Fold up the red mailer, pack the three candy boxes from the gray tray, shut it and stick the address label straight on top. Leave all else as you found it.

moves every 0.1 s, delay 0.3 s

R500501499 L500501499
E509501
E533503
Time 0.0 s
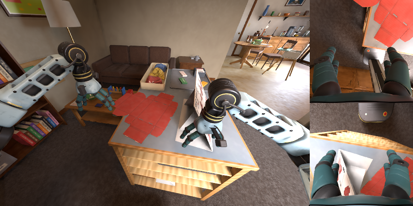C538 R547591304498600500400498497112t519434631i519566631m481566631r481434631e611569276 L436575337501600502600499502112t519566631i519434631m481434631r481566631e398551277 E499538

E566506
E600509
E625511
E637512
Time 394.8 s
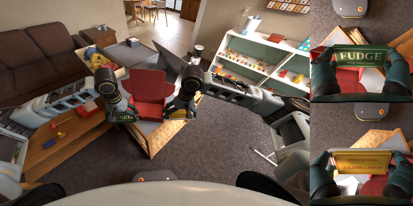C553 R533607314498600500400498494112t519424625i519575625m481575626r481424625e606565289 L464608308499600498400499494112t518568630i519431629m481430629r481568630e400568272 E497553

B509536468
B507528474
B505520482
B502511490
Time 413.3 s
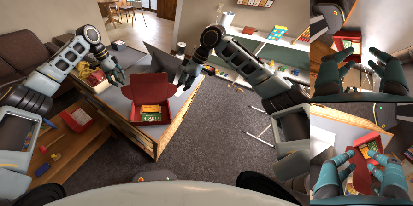C553 R537585344473596496469488406026t519479630i519521630m481522630r481479630e601558291 L455590354530595495494507600032t519524631i519476631m481476631r481524631e411557287 E497553

R486515528502482503500
R486515524502486502500
R490511514
R495505506
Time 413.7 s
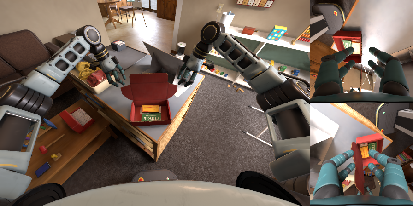C553 R537586351470595492494489401032t519476631i519524631m481524631r481476631e595556295 L455591354529595495494507600032t519524631i519476631m481476631r481524631e410556288 E497553

hold
R501500499501500500500
hold
R500501499
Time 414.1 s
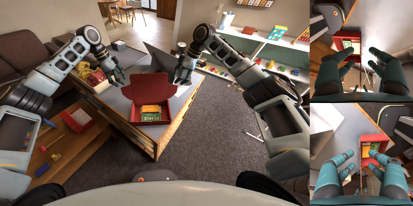C553 R534590357470595489507490401032t519476631i519524631m481524631r481476631e588556298 L455591353530595495494507600032t519524631i519476631m481476631r481524631e411556287 E497553

R499503499 L501503499
R498507498 L502506498
R496512497 L504512497
R495517497 L506518497
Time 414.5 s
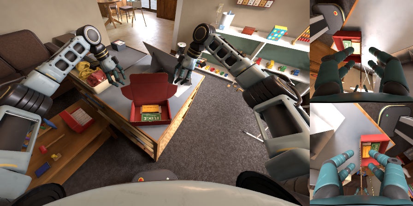C553 R534590358470595489507491401032t519476631i519524631m481524631r481476631e588556298 L455591354530595495494507600032t519524631i519476631m481476631r481524631e410556287 E497553

R493521497 L507522497
R493523497 L507523497
R493522496 L507522497
R494519497 L506519497
